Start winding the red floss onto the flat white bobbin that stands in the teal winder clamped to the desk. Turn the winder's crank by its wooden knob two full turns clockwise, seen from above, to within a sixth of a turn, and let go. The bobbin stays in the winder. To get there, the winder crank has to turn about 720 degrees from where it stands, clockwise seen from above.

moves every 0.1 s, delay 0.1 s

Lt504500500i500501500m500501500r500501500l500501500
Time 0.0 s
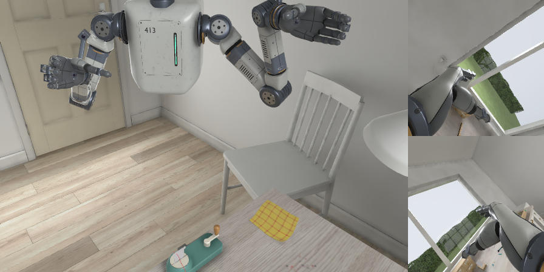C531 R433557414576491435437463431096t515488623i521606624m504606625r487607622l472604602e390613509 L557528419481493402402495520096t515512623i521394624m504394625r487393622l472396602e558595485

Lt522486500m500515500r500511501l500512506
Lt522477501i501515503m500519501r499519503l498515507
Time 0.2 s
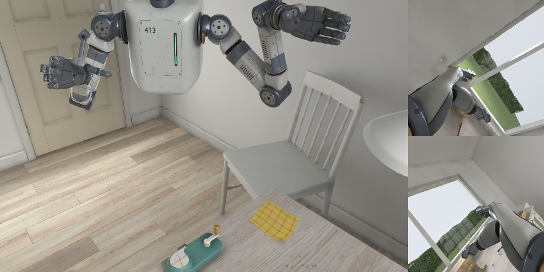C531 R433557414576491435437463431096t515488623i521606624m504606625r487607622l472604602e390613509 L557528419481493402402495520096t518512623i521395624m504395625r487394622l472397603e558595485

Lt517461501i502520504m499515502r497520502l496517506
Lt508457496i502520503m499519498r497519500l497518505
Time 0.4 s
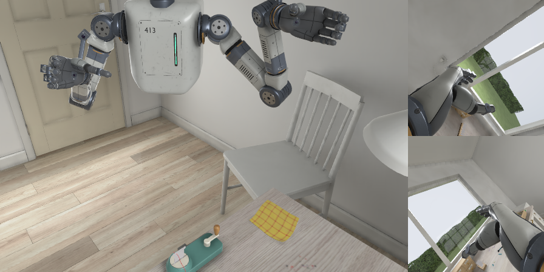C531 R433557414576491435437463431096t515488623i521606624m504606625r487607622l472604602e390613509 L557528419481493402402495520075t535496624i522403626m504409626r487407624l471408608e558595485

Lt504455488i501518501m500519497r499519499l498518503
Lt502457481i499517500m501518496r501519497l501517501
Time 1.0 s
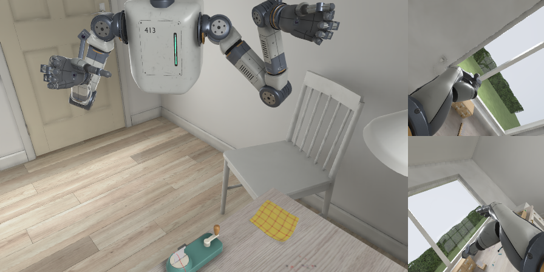C531 R433557414576491435437463431096t515488623i521606624m504606625r487607622l472604602e390613509 L557528419481493402402495520000t538422594i522435627m504442618r487442618l472440611e558595485

Lm500514490r502515491l506514494
Lm500513489r502514490l506514493
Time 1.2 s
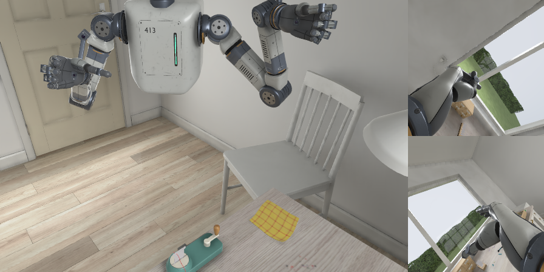C531 R433557414576491435437463431096t515488623i521606624m504606625r487607622l472604602e390613509 L557528419481493402402495520000t538420590i521442626m505451612r488452613l476449608e558595485

Lt500498497m500512488r503513489l505513493
L497505496501501497500m501510487r503511488l507509493
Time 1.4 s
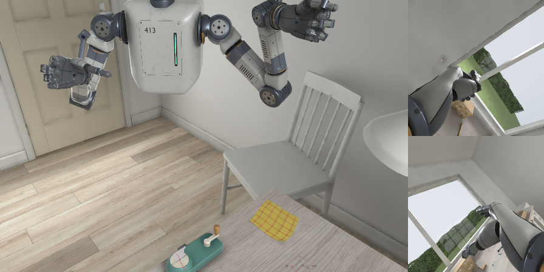C531 R433557414576491435437463431096t515488623i521606624m504606625r487607622l472604602e390613509 L557528419481493402402495520000t538418587i521446626m505459605r490461607l475458604e558595485

L493514490503503493500t503499498m501509487r501511487l507505495
L489523484505504489500t504499498m500505489r501508488l506499498
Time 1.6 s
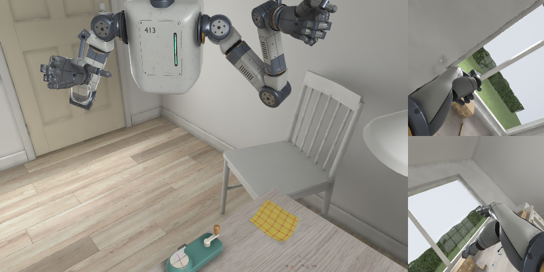C531 R433557414576491435437463431096t515488623i521606624m504606625r487607622l472604602e390613509 L556529418479495402402498521000t538417587i521446626m505466597r491468599l478468598e558595485

L485529480506506486500t504499498m500502492r500505490l505498498
L482533478506507485500t504499498m500500494r500502493e497511521
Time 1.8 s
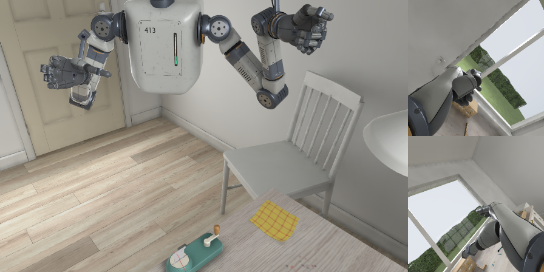C531 R433557414576491435437463431096t515488623i521606624m504606625r487607622l472604602e390613509 L554535414476502403403506524000t541417585i521446626m506469590r492474591l479469597e557598488

L481534479507507484500t504499497m500499494r500500494l505497499
L480535481507506483500t504499497m500499494r500499494l505498498
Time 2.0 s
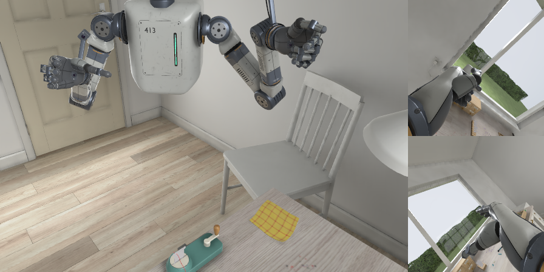C531 R433557414576491435437463431096t515488623i521606624m504606625r487607622l472604602e390613509 L549543409471510405406515530000t543416584i521446626m506469586r492475587l480470595e556601493

L479535483507506484500t500501500m500498495r500499495l505499497
L479535484507507484500t494502503m500498495r500499495l504500497
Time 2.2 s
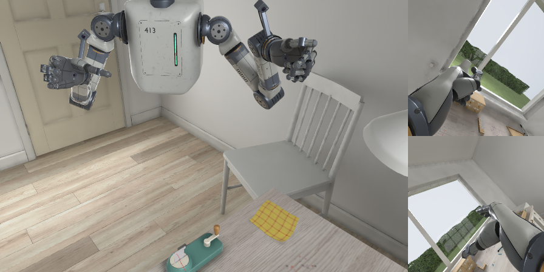C531 R433557414576491435437463431096t515488623i521606624m504606625r487607622l472604602e390613509 L545551405469519407410525535000t546415582i521446626m506468582r492474583l481469594e556602496

L479535485507507484500t492501504m500498495r500499495l504500496e504498510
L478536486507507484500t494501503r500499495l504500496e505497507
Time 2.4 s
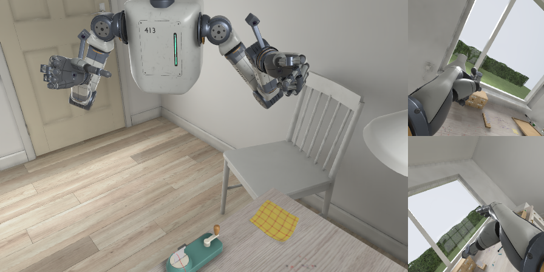C531 R433557414576491435437463431096t515488623i521606624m504606625r487607622l472604602e390613509 L540559401467529410416534542000t542417584i521446626m506467579r492473580l482469592e556603499

L477536488507507484500m500499498r500498495l504500496e503498503
L477536489507507484500r499498495l504500495e502499501
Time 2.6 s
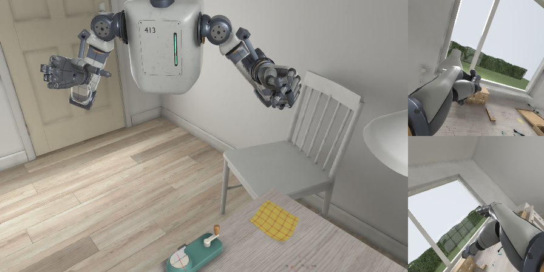C531 R433557414576491435437463431096t515488623i521606624m504606625r487607622l472604602e390613509 L535568398466538414423541548000t538417586i521446626m506466577r492472577l483469590e556602500

L477536491507507484500r499498495l503500495e501499499
L476536492507507484500r499498495l503500495e500499497
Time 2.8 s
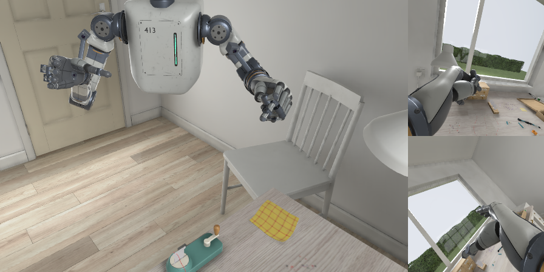C531 R433557414576491435437463431096t515488623i521606624m504606625r487607622l472604602e390613509 L530576396467547418431547555000t538417586i521446626m506466576r491470573l483469588e557602500

L476537493507507484500r500498495l503501495e499500494
L476537494507506484500r500498496l503501494e497501493
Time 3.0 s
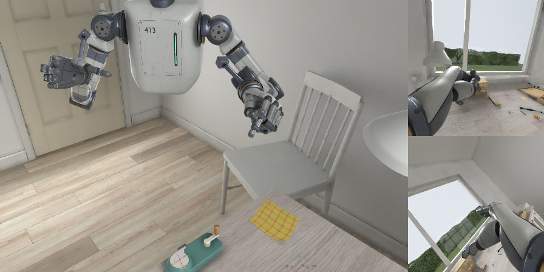C531 R433557414576491435437463431096t515488623i521606624m504606625r487607622l472604602e390613509 L525584394469555422440552561000t538417586i521446626m506466576r491469570l483470585e557602500

L476537495507507484500l503501495
L476537496507507483500l502500495
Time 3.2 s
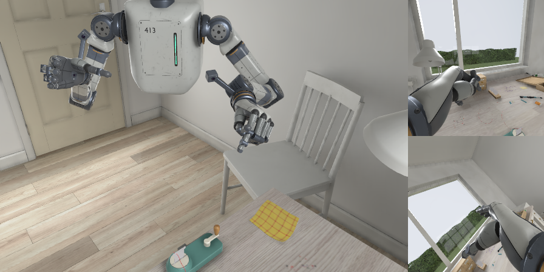C531 R433557414576491435437463431096t515488623i521606624m504606625r487607622l472604602e390613509 L520593393473563427450555566000t538417586i521446626m506466576r491468567l483471582e556602498

L476538498507507484500l501500495
L476539499507507484500l501500495
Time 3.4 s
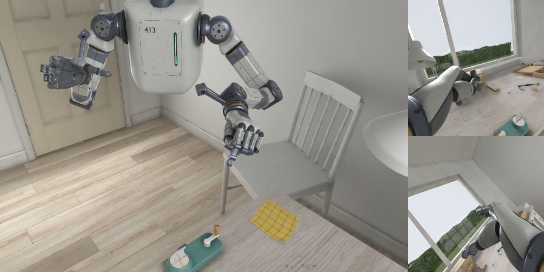C531 R433557414576491435437463431096t515488623i521606624m504606625r487607622l472604602e390613509 L515602392478570432460557572000t538417587i521446626m506466576r491467567l483471580e555603496

L477539499507507484500t499500500l501500495
L478539499507507484500l501500495
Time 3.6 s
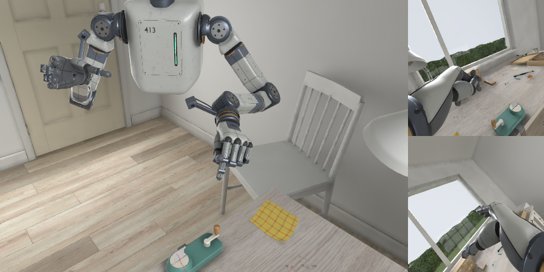C531 R433557414576491435437463431096t515488623i521606624m504606625r487607622l472604602e390613509 L510611392483576437471557577000t538417587i521446626m506466576r491467567l483471577e552604494

L479540500507507484500l501499495e490504489
L482538500506506485500l501499495e490504490
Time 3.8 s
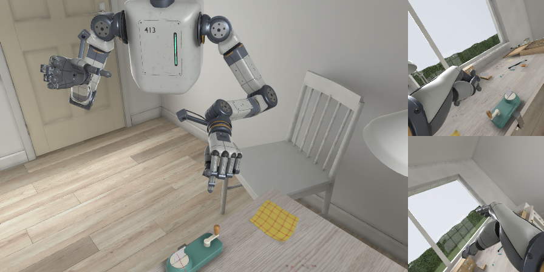C531 R433557414576491435437463431096t515488623i521606624m504606625r487607622l472604602e390613509 L505620392490581442482555581000t538418587i521446626m506466576r491467567l482471574e550605492

L487532499505505488500t499499500l501499496e491504492
L491523499504504492500l501499496
